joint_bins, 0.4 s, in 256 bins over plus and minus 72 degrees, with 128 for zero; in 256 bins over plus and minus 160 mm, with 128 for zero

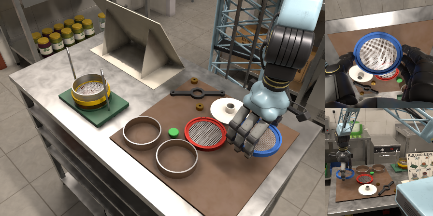R joints -38 55 -18 86 22 41 30, 746 327 115, 2 -1 -100, 94 -34 2, 129, tips 0 -78 176, 30 68 178, 0 74 178, -30 68 178. Torso joints 668. Base. Camera 1326 393 718, -60 -40 -69, -55 84 -1

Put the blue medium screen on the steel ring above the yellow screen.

134 121 126 135 128 129 123 191 128 128 128 128 128 128 128 128 128 128 128 128 127 128 128 128
